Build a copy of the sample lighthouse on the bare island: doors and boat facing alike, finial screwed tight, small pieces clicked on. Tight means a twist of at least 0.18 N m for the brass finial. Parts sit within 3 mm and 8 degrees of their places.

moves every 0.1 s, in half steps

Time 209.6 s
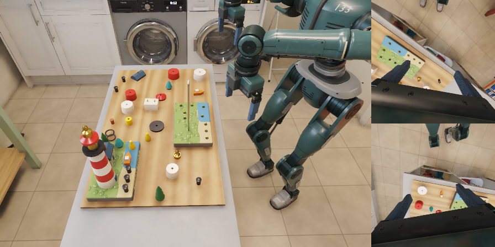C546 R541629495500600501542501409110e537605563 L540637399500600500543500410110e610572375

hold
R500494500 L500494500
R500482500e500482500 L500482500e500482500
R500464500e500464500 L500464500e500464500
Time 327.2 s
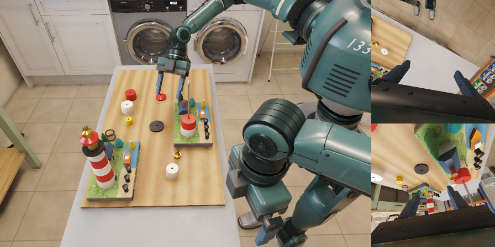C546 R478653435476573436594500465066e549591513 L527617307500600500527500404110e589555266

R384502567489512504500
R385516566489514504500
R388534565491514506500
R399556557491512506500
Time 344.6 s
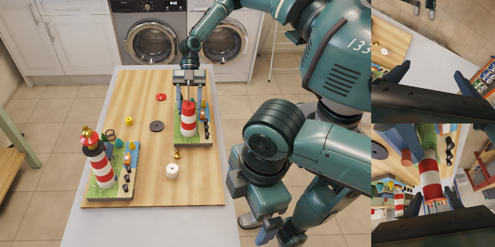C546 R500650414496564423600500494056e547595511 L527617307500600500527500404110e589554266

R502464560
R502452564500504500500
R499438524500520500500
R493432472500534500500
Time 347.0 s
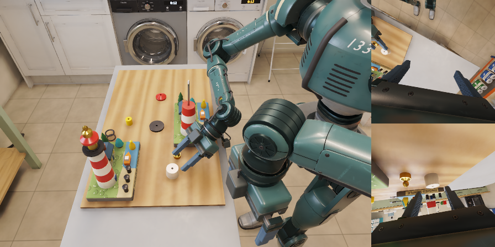C546 R492673374430564468542500409058e528629466 L527617307500600500527500404110e589555266

hold
hold
hold
hold
R492512497
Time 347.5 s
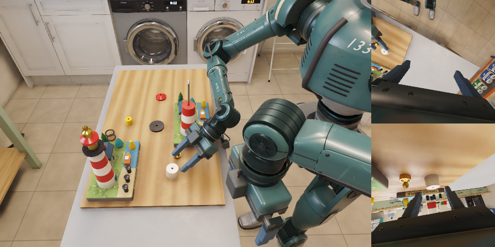C546 R491673374430564467542500409058e528630466 L527617307500600500527500404110e589555266

R485524494
R480534490
R478536489
R480532490
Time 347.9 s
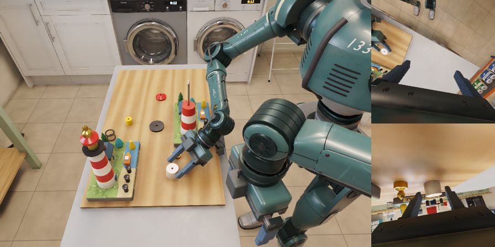C546 R487680372430564468542500409058e528631463 L527617307500600500527500404110e589555266

R486524492
R494512495
hold
hold
R499500502500500500460
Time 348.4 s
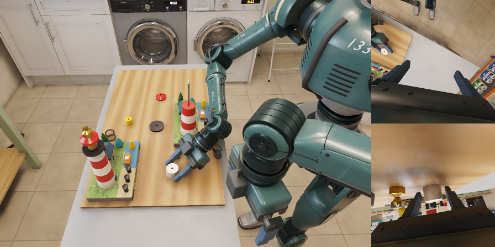C546 R486683371430564467542500409058e529632461 L527617307500600500527500404110e589555266

R499500502500500500460
R500500500500500500460
R500500500500500500460
R500500500500500500490
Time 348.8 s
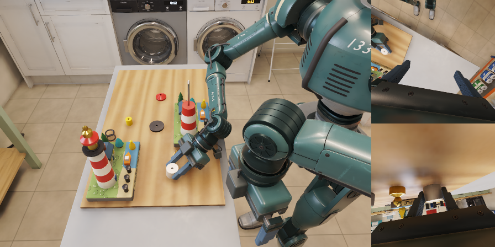C546 R485683371430564467542500409041e529632462 L527617307500600500527500404110e589555266

R500500500500500500490
R500498500500500500490
R500482500
R500462500e485482506
R500442500
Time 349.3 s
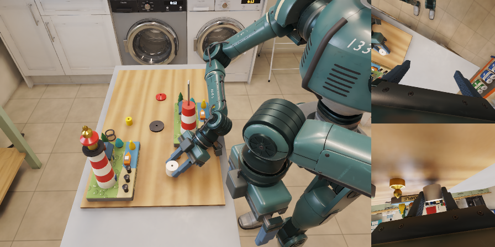C546 R485678371430564467542500409041e528631462 L527617307500600500527500404110e589555266

R502436501
R500456500
R500484500
hold
hold
